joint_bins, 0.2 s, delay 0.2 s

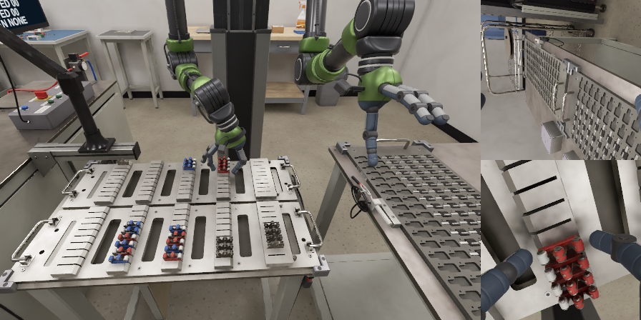R joints -20 -8 105 24 -78 123, 408 -78 43, 0 -18 -98, -25 -95 17, 70, tips 0 -34 146, 12 33 148, -12 74 147. L joints 0 14 113 0 -105 0, 671 221 303, 88 0 -47, -47 0 -88, 126, tips 0 75 145, 12 -74 147, -12 -74 147. Torso joints 694. Base. Camera 987 -71 512, -79 6 -61, 6 100 2

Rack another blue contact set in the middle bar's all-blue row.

128 128 133 128 124 130 139 128 128 128 128 128 128 128 128 128 128 128 128 128 128 128 255 128 128 128 128 128 128 128 128 128 128 128 128 128
